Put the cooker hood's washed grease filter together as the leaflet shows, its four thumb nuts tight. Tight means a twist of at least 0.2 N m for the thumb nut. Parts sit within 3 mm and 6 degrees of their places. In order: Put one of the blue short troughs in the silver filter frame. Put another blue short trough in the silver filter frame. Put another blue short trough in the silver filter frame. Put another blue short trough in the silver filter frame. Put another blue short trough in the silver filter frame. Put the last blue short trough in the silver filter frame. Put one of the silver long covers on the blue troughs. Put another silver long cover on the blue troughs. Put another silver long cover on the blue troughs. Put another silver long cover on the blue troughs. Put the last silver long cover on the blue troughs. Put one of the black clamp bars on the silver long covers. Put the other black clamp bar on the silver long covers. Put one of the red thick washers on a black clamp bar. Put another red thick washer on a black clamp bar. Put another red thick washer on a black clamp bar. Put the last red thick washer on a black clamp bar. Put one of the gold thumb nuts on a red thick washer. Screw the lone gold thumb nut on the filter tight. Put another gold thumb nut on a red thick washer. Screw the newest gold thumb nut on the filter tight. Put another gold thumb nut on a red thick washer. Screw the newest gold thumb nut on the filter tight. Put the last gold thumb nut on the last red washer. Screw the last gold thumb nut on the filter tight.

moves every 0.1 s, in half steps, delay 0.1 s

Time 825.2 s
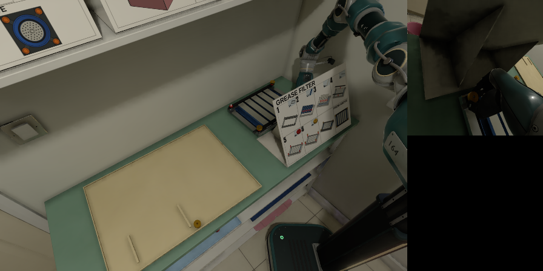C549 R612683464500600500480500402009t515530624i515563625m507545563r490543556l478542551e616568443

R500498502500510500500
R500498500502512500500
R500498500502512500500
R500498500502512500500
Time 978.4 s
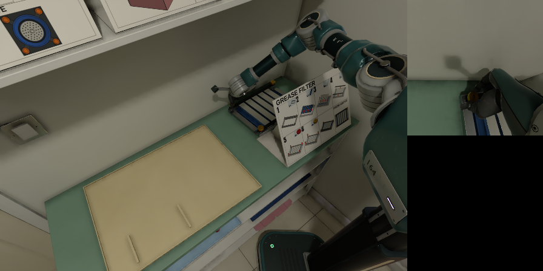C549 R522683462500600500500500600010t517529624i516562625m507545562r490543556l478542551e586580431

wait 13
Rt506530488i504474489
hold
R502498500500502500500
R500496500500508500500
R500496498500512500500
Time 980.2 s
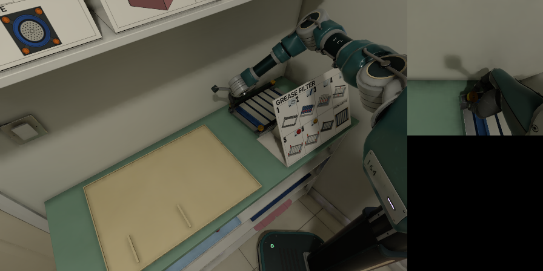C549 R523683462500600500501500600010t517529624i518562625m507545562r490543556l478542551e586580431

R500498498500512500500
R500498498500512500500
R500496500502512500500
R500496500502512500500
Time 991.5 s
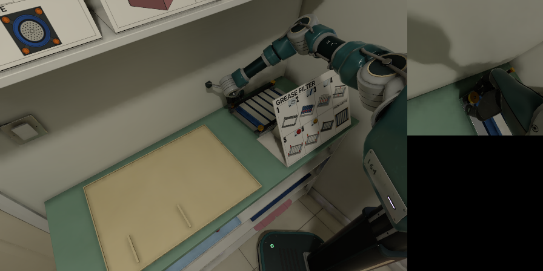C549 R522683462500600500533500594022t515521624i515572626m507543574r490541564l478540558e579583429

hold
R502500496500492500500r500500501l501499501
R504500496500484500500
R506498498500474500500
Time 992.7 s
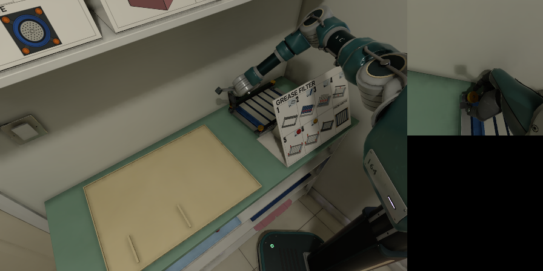C549 R522683462500600500479500598022t515521624i515572626m507543574r490541566l479539560e589578431

R502498498500466502500
R502498498500472500500
R502498498500480500500
R502498498500486500500
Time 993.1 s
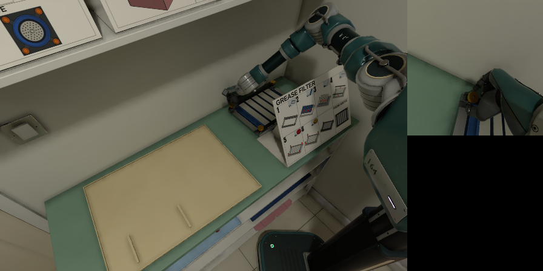C549 R522683462500600500455500589022t515521624i515572626m507543574r490541566l479539560e592576431

R502498498500490500500
hold
R504498498500498502500
hold
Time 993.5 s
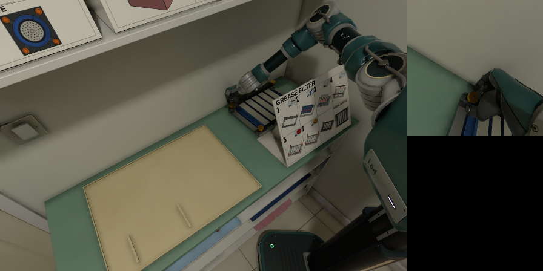C549 R522683462500600500448500586022t515521624i515572626m507543574r490541566l479539560e593575431

R502498498
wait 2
Rt500503500i500497500
Rt500505500i500495500
R500498498t500505500i500494500
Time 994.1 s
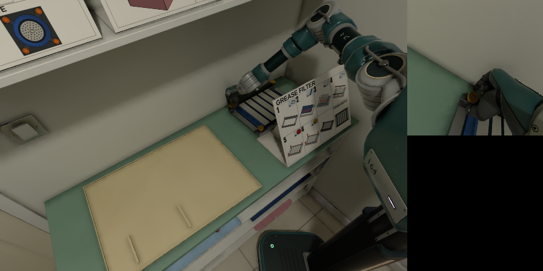C549 R522683462499600500448500586021t515521624i515572626m507543574r490541566l479539560e593575431

Rt500505500i500494500
Rt500504500i500494500
Rt500499500i500494500
Ri500494500
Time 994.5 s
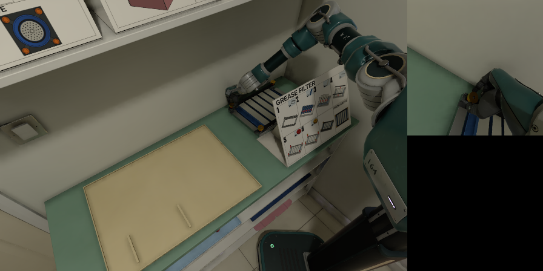C549 R522683462499600500448500586013t515526625i516565626m507543574r490541566l479539560e593575431

Rt500507498i501493498
R502498496t501520495i503483493m500500497r500500497l500500498
Rt503530489i505473487
Rt503532488i505471486m500500497r500500497l501500497
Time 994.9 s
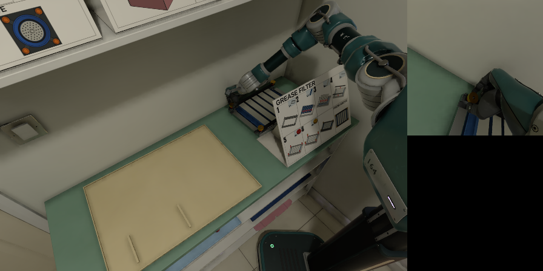C549 R522683462499600500448500586011t515527624i516562626m507543574r490541565l479539559e593575431

Rm500500497r500500497
Rm500500497l501501497
Rm500500497r500500497
Rm500500497r500500497l500500498
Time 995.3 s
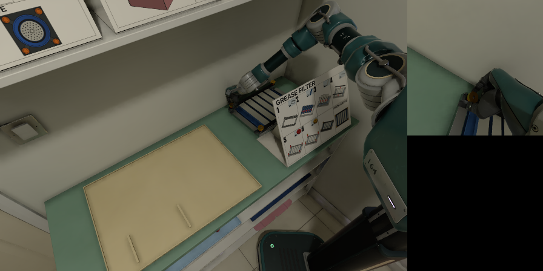C549 R522683462500600500448500586009t515528624i517562625m507544569r490540562l480539556e593575431

Rm500500497l500500498
Rm500500497r500501497l500500498
hold
Rt504530488m500501498r500501498l500501498
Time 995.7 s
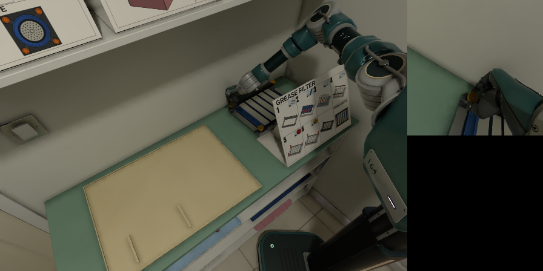C549 R522683462500600500448500586009t515528624i517562625m507544566r490541559l479540553e593575431

hold
hold
R502498496500506500500m500501499r500501499l500501499
R502498496500510500500
R502498496500512500500
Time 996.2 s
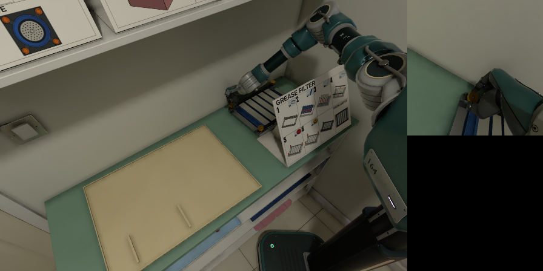C549 R522683462499600500451500587010t515528624i517562625m507545563r490542556l478541551e593575431

R502498496500512500500
R502498496500514500500
R502498496500512500500
R502498498500512500500
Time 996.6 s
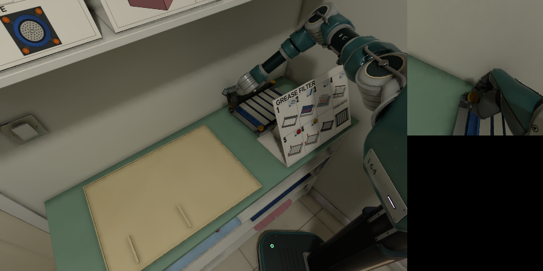C549 R522683462499600500459500591010t513529624i517562625m507545563r490542556l478541551e592576431

R502498498500514500500t508530489r499501500
R502498498500514500500
R502498498500512500500
R502498498500512498500
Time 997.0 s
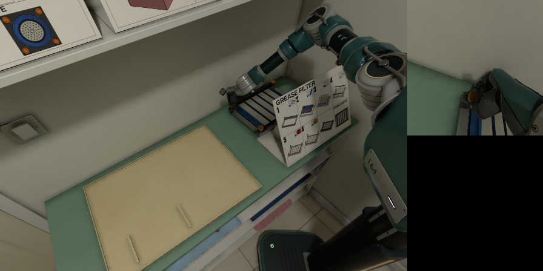C549 R522683462499600500468500595010t512528624i517561625m507545563r490543556l478541551e591577431

R502498496500514498500t510530488i504471486
R502498496500514500500
R504498496500512500500
R504496496500510500500t512531488i505472487
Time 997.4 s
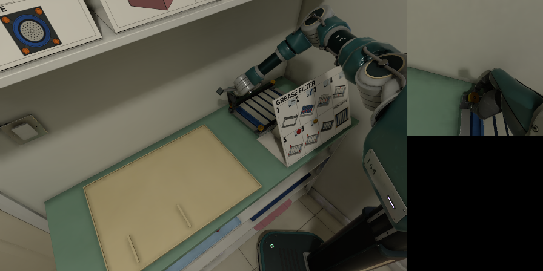C549 R522683462500600500476500597010t511528624i516561625m507545563r490543556l478541551e589578431

R504496496500508500500
R504498496502506500500
R504498498502506500500t513531488
R504496498500506500500
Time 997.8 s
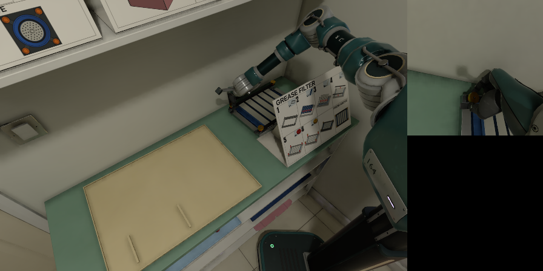C549 R522683462500600500480499598010t511528624i516562625m507545563r490543556l478541551e589578431

hold
R504498498500506500500
R504498498500506500500
R504498498500506500500t513531488i505473488
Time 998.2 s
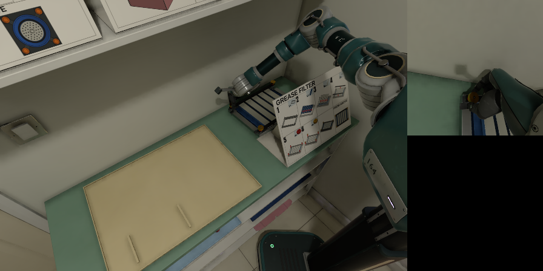C549 R522683462500600500484500599010t512528624i516562625m507545563r490543556l478541551e588578431

R502498498500506500500
R502498496500506500500
R502498496500506500500
R502498496500508500500
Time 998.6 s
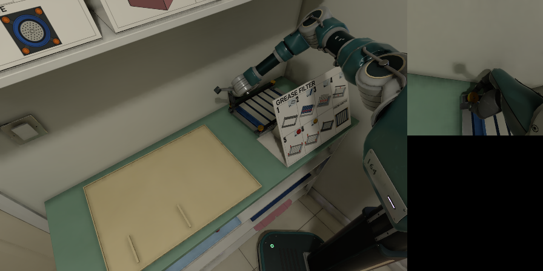C549 R522683462500600500487500599010t514528624i515562625m507545563r490543556l478541551e588579431

R502498498500512500500
R502498498500514500500
R502498498500514500500
hold
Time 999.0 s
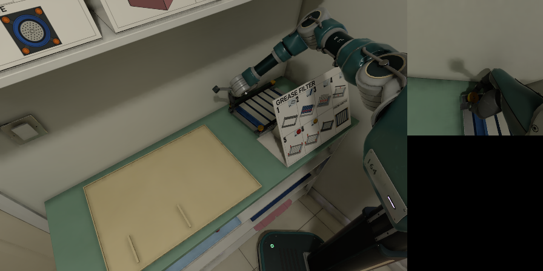C549 R522683462500600500494500600010t514528624i515562625m507545563r490543556l478541551e587579431

R502498498502504500500
Rt512532487
R502498498500502500500
hold
